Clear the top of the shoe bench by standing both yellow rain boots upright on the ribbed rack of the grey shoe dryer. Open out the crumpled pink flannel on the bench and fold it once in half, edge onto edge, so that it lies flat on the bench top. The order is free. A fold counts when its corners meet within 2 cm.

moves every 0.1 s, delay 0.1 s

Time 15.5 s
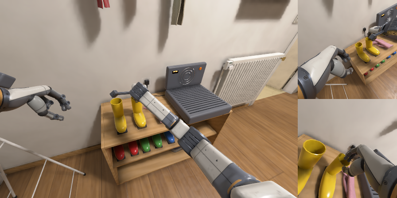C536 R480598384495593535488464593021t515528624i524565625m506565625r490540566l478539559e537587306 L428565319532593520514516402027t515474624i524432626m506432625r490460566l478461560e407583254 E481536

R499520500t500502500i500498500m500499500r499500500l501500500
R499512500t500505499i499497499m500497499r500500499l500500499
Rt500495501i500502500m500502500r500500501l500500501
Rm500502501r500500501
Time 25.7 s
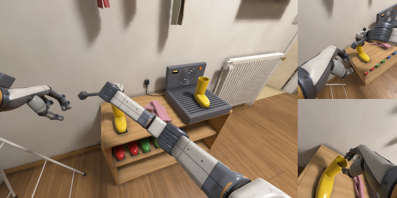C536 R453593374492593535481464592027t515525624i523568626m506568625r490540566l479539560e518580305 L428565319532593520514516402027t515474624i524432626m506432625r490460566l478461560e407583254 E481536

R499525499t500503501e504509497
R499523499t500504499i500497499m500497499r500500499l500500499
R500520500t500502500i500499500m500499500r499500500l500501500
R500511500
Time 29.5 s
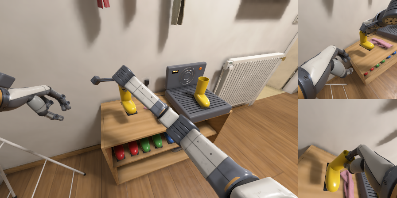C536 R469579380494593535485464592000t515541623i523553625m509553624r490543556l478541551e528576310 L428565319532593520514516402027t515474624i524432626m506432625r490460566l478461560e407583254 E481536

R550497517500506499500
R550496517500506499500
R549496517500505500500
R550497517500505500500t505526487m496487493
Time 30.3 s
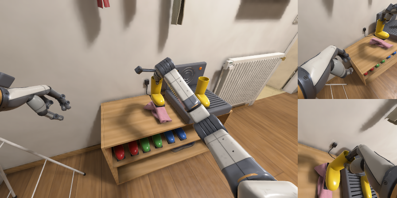C536 R512576395500593536500464593000t515541623i523553625m508553624r490543556l478541551e550577311 L428565319532593520514516402027t515474624i524432626m506432625r490460566l478461560e407583254 E481536

R549498517501505500500e521492498
R550499517501506500500
R550501516500506499500
R549502516500505499500
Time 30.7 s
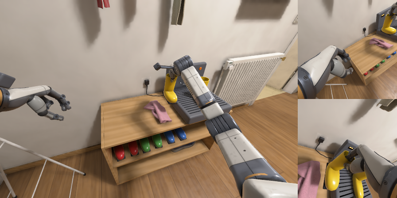C536 R534576403502593536507464593000t515541623i523553625m508553624r490543556l478541551e558574310 L428565319532593520514516402027t515474624i524432626m506432625r490460566l478461560e407583254 E481536

R549502516501505500500
R547505515501506500500
R541509513500505500500
R526515509500503500500
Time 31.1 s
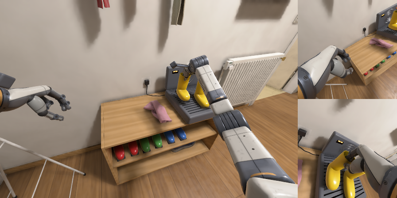C536 R555578410505593535515464592000t515541623i523553625m508553624r490543556l478541551e563570310 L428565319532593520514516402027t515474624i524432626m506432625r490460566l478461560e407583254 E481536

R511521504
R502520501
R500513500
R500506499
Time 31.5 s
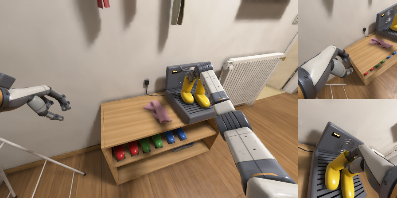C536 R562586413506593535517464592000t515541623i523553625m508553624r490543556l478541551e563571310 L428565319532593520514516402027t515474624i524432626m506432625r490460566l478461560e407583254 E481536

R501505499t506526487m497486492
hold
Rm498487493
R500505500t506520491i499489495m502491495 L502500501t500506500i500494500m500494500
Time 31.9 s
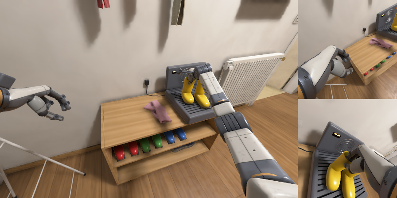C536 R562587413506593536517464592000t514541623i522554625m503553624r490543556l478541551e564572310 L428565319532593520514516402027t515474624i524432626m506432625r490460566l478461560e407583254 E481536

Rt502507498i500496499m503497499 L510501504500502501500t500508500i500493500m500492500e499497501
R499504499t500499500i500501500m502502501 L521502509500504503500i500494500e497493502
Rt500497500i500503500m500503500 L532503514500506504500e498488507
Rt500495500i500504500m499505500 L541504519501508505500t500501500e507490515
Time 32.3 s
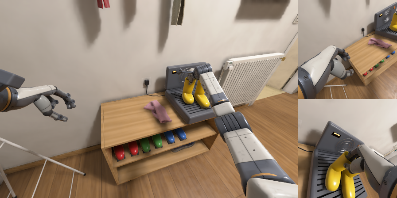C536 R562587413506593536517464592000t514541623i523555626m504554625r490543556l478541551e564572310 L432565321531593519511516402040t515481624i524426626m506425625r490460566l478461560e407582254 E481536

Rt501482500i501516499m500513499r500498504l500499504 L546505520501509505500
R500499500t501484501i501518499m501516499l500499503 L548505520501509506500
R500490500i500511500m502517499r500498507l501498506 L547504520501509506500
R500478500i500502501m503510500r500499504l501499503 L545504520501508505500
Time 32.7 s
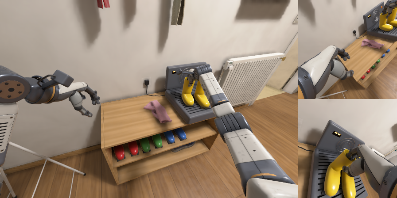C536 R562588413506593535517464592027t515526624i524569625m504567625r490542559l478541553e564572309 L451568330525596516497517401042t515482624i524425626m506424625r490460566l478461560e412578263 E481536

R499467499500499500500m502501501r500500504 L536504516501506504500
R496464496499498500500m501496501r500500502l500500502 L524502510501505503500
R489472487498493500500r500500502l501499502 L512501505
R482485478496487500500r500500502l500500502
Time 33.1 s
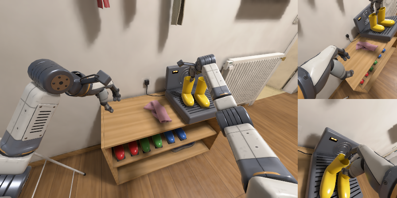C536 R561575412506594535516465592035t515522624i524571626m506574625r490541564l478539557e563566311 L466569337520597514485517403042t515482624i524425626m506424625r490460566l478461560e421575271 E481536

R479498472495484500500m500499500l500500502 L500500500
R477505470494483500500r500499501e517512490
R477508470494483500500 L500500500
R476510470494483500500
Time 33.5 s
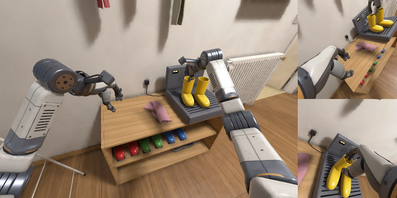C536 R553572401499595530495470595034t515522624i524571626m506572625r490541566l478539559e569570308 L467569337520597514485517403042t515482624i524425626m506424625r490460566l478461560e422575271 E481536

R473514470494483500500
R471520470494484500500
R471528474494489500500
R474533480495495500500
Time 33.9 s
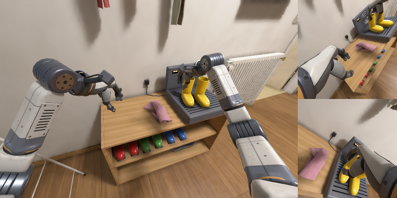C536 R541578387494597522472478593034t515522624i524571626m506572625r490540566l478539560e573575304 L467569337520597514485517403042t515482624i524425626m506424625r490460566l478461560e422575271 E481536

R479530487497498500500
R486522492498499500500
R492512496
R497504499
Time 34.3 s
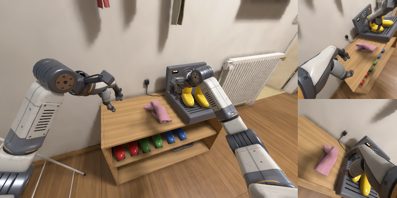C536 R532590381494598517467482593034t515522624i524571626m506572625r490540566l478539560e573582301 L467569337520597514485517403042t515482624i524425626m506424625r490460566l478461560e422575271 E481536

hold
hold
hold
R500504500e500503500 L500504500e500503500
R500510500e500510500 L500510500e500510500
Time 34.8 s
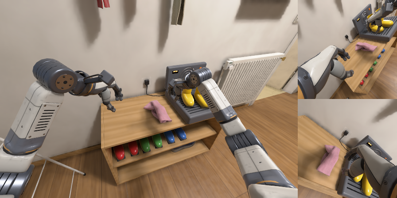C536 R532591380494598516467482593034t515522624i524571626m506572625r490540566l478539560e573583301 L467569337520597514485517403042t515482624i524425626m506424625r490460566l478461560e422575271 E481536

R500518500e501517500 L500517500e500517500
R500523500e501521499 L500523500e500522500
R500525500e501523499 L500526500e499524498
R500524500e500523499 L500525500e499523499
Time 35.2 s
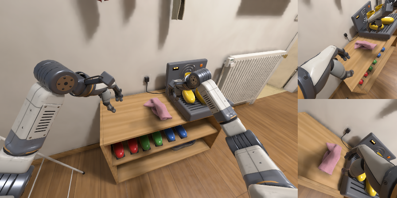C536 R536592387494598516468483593034t515522624i524571626m506572625r490540566l478539560e576581306 L471570344520597514484517403042t515482624i524425626m506424625r490460566l478461560e424574278 E481536

R501523500e500523499 L500523500e500523500
R500521500e500522500 L500521500e501521500
R500520500e500520500 L500520500e500520501
R500520500e500520500 L500520500e500520500
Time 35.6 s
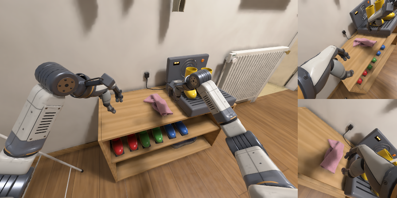C537 R534593380494598516469482594034t515522624i524571626m506572625r490540566l478539560e574583299 L469571339520597514483517403042t515482624i524425626m506424625r490460566l478461560e421576273 E481536

R500519500e500520500 L500519500e500519501
R500521500e500521500 L500521500e500520500
R500520500e500520500 L500520500e500520500
R500518500e499519501 L500518500e501519501
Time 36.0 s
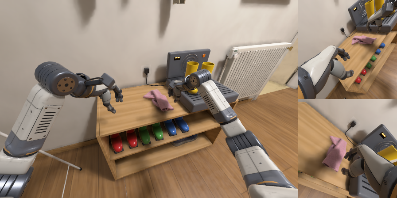C537 R536595381494598516469483593034t515522624i524571626m506572625r490540566l478539560e576584300 L471573338520597514484517403042t515482624i524425626m506424625r490460566l478461560e424577272 E481536

R500512500e499516503 L500511500e501514503
L500505500
R500501500
hold
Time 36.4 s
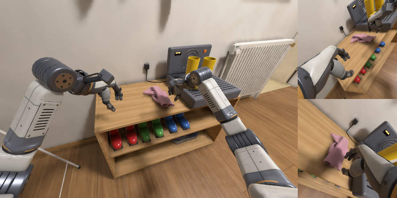C535 R535588383494598516468483593034t515522624i524571626m506572625r490540566l478539560e575580303 L470566340520597514484517403042t515482624i524425626m506424625r490460566l478461560e424572274 E481536

hold
hold
R500508500
R500515500500500499500
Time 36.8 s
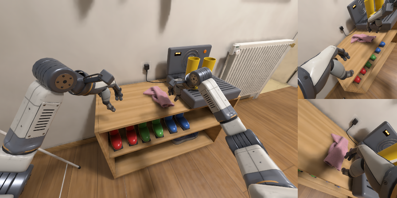C535 R535588383494598516468482593034t515522624i524571626m506572625r490540566l478539560e575580303 L470566340520597514484517403042t515482624i524425626m506424625r490460566l478461560e424572274 E481536

R499520501
R499520501
R500517501
R500511500
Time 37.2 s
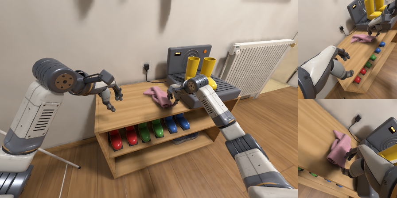C535 R534597383495599516468483593034t515522624i524571626m506572625r490540566l478539560e576583301 L470566340520597514485517403042t515482624i524425626m506424625r490460566l478461560e424572274 E481536

R500506500
hold
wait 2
Rt500504500i500493499m500495500
hold
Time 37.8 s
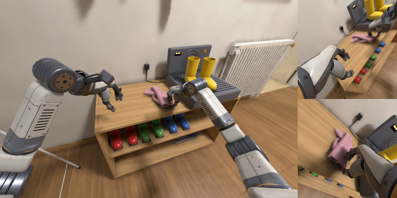C535 R534599383495599516468483593034t515522624i524571626m506572625r490540566l478539560e576584300 L470566340520597514485517403042t515482624i524425626m506424625r490460566l478461560e424572274 E481536

Rt500504500i500494500m500495500
Rt500504500i500496500m500495500
Ri500496500m500495500
Rt500504500i500495500m500495500
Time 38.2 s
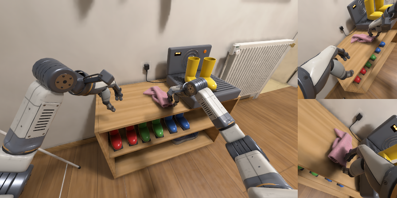C535 R534599383495599516468483593023t515527624i524564626m506565625r490540566l478539560e576584300 L470566340520597514485517403042t515482624i524425626m506424625r490460566l478461560e424572274 E481536

Rt500504500i500495500m500495500
Rt500504500i500495500m500495500
Rt500504500i500495500m500495500
Rt500504500i500495500m500495500
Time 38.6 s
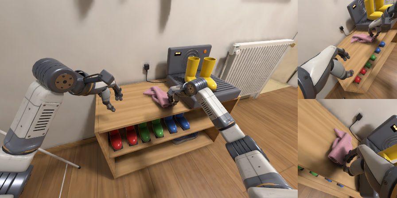C535 R534599383495599516468483593012t515531624i524558625m506559625r490540566l478539560e576584300 L470566340520597514485517403042t515482624i524425626m506424625r490460566l478461560e424572274 E481536

Rt500504500i500494500m500495500
Rt500504500i500494500m500495500
Rt500504500i500494499m500495500
Rt500505500i500495499m500495500
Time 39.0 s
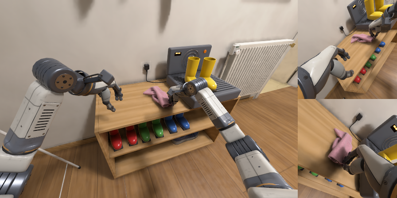C535 R534599383495599516468483593001t515536624i524552626m506553626r490540566l478539560e576584300 L470566340520597514485517403042t515482624i524425626m506424625r490460566l478461560e424572274 E481536

Rt500505500m500495500
Rt500507500
Rt500504499i499497499m500498499
Rt501517494i497492497m499492496r500501499l501500499
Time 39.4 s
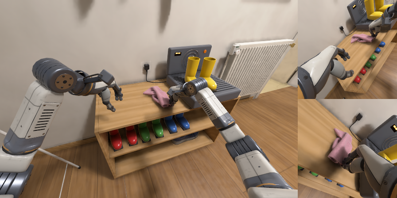C535 R534599383495599516468483593000t515536626i525549625m506548626r490540566l478539560e576584300 L470566340520597514485517403042t515482624i524425626m506424625r490460566l478461560e424572274 E481536

Rt503528488i495487494m498487492r500500497l501500497
Rt505534483i493484492m498485490
R500494500t504530485m498486491r500500497l501500497 L498502498501499501500
R500484500i494489494r500500497l501500497 L493505493504497502500
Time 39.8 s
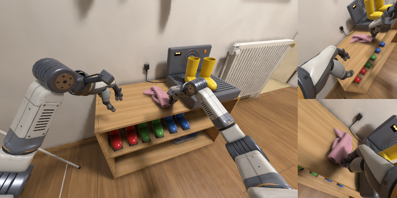C535 R534599383495599516468483593000t515544624i525545624m506546625r490540563l479539557e576584300 L470566340520597514485517403042t515482624i524425626m506424625r490460566l478461560e424572274 E481536

R500474500r500500497 L487510488507495504500
R499467501t504526486i494488494r500500497l500500498 L481513484510493505500
R497460501i495486493r500500497l500500498 L479515482512492506500
R496455501l500501498 L478516481512492506500
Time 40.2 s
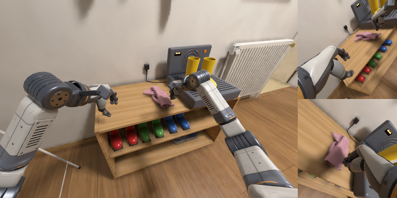C535 R534589383495598517468483593000t515546623i524547624m506545625r491540560l479539554e575580303 L464570336513596525490526404042t515482624i524425626m506424625r490460566l478461560e418578268 E481536

R494451501t500497501i500503501m501504500r499501499l500501499 L481514483510493506500
R491448501t501506498i499499499m500500498r499502501l500501501 L486511487507494505500
R483452499t501509496i498496498m500498497 L492506492504496503500
R471459494t502515494i497492497m499493496r500501498l500501499 L496503496502499501500
